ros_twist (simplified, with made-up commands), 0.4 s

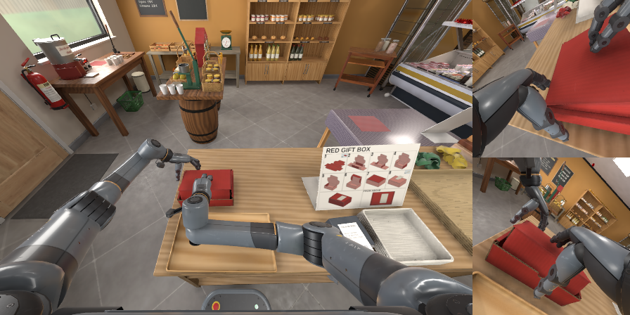R 493 143 930, 29 1 -96, 95 5 29, 96, tips 17 -13 122, 29 106 123, 6 107 125, -18 107 121. L 637 243 883, -17 -12 -98, -58 81 0, 96, tips 17 13 122, 28 -95 126, 6 -107 124, -18 -107 121. Base. Head 0 46. Camera 131 0 1521, 70 0 -72, 0 -100 0

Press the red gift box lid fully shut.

right_twist: {linear: {x: -0.024, y: 0.002, z: -0.053}, angular: {x: 0.00, y: 0.00, z: 0.00}}
right_gripper: {position: 0.096}
right_thumb: {thumb_x: 0.000, thumb_y: 0.000, thumb_z: 0.000}
right_index: {index_x: 0.000, index_y: 0.000, index_z: 0.000}
right_middle: {middle_x: 0.000, middle_y: 0.000, middle_z: 0.000}
right_ring: {ring_x: 0.000, ring_y: 0.000, ring_z: 0.000}
left_twist: {linear: {x: 0.000, y: 0.000, z: 0.000}, angular: {x: 0.00, y: 0.00, z: 0.00}}
left_gripper: {position: 0.096}
left_thumb: {thumb_x: 0.000, thumb_y: 0.000, thumb_z: 0.000}
left_index: {index_x: 0.003, index_y: -0.027, index_z: -0.006}
left_middle: {middle_x: 0.000, middle_y: 0.000, middle_z: 0.000}
left_ring: {ring_x: 0.000, ring_y: 0.000, ring_z: 0.000}
cmd_vel: {linear: {x: 0.000, y: 0.000}, angular: {z: 0.000}}
head: {pan: 0.00, tilt: 0.00}
